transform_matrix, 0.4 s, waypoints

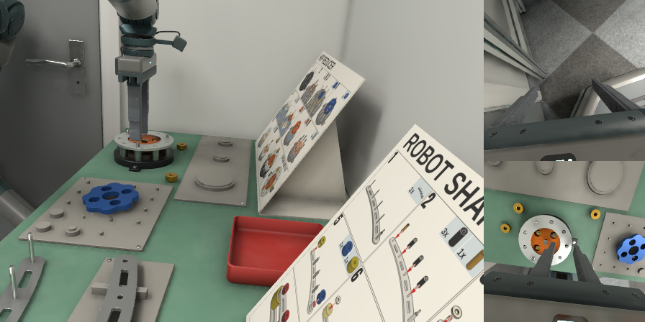R 480 52 931, 0 1 -100, 0 -100 -1, 42. L 287 191 298, 44 -10 -89, -20 -98 1, 128. Camera 728 -851 1218, -2 94 -35, 100 5 8
right matrix: 1.000 0.002 0.005 0.480 0.002 -1.000 0.005 0.052 0.005 -0.005 -1.000 0.931; gripper: 0.042
left matrix: 0.875 -0.200 0.442 0.287 -0.174 -0.980 -0.099 0.191 0.453 0.010 -0.892 0.298; gripper: 0.128

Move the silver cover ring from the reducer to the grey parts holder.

right matrix: 1.000 0.002 0.001 0.480 0.002 -1.000 0.001 0.047 0.001 -0.001 -1.000 0.905
left matrix: 0.874 -0.200 0.443 0.287 -0.174 -0.980 -0.099 0.191 0.453 0.009 -0.891 0.298
